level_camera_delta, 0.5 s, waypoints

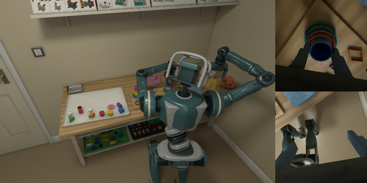R 583 620 1026, 0 100 0, 100 0 0, 110. L 289 818 1239, 0 100 0, 63 0 -77, 46. Base. Camera 909, -1 59 81, 100 1 0

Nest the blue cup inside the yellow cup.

L500504500500500500495 B500500500
